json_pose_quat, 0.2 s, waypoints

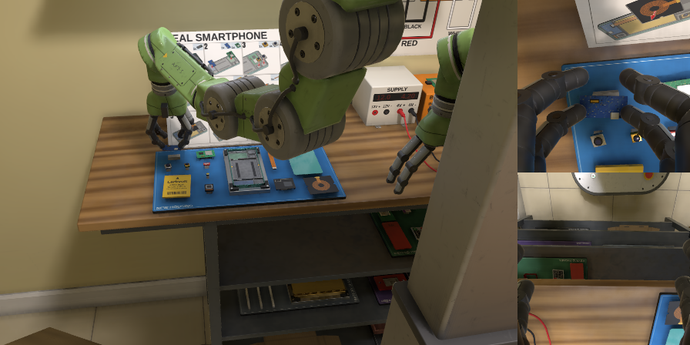R 237 -80 139, 0 0 -100, 0 100 0, 126, tips 18 -74 147, 18 74 147, -18 74 147, -18 -74 147. L 612 414 60, 18 -3 -98, -15 -99 0, 24, tips 18 20 147, 18 -20 147, -18 -23 148, -18 24 148. Camera -478 405 691, 81 -16 -56, -18 -98 2
{"right": {"position": [0.237, -0.080, 0.139], "rotation": [0.001, 0.000, -1.000, 0.001], "gripper": 0.126, "thumb": [0.018, -0.074, 0.147], "index": [0.018, 0.074, 0.147], "middle": [-0.018, 0.074, 0.147], "ring": [-0.018, -0.074, 0.147]}, "left": {"position": [0.612, 0.414, 0.060], "rotation": [0.007, 0.993, -0.076, 0.090], "gripper": 0.024, "thumb": [0.018, 0.020, 0.147], "index": [0.018, -0.020, 0.147], "middle": [-0.018, -0.023, 0.148], "ring": [-0.018, 0.024, 0.148]}}

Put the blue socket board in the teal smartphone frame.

{"right": {"rotation": [0.000, 0.000, -1.000, 0.000]}, "left": {"position": [0.612, 0.415, 0.061], "rotation": [0.007, 0.993, -0.076, 0.089], "gripper": 0.025, "index": [0.018, -0.021, 0.147], "middle": [-0.018, -0.013, 0.145], "ring": [-0.018, 0.013, 0.145]}}
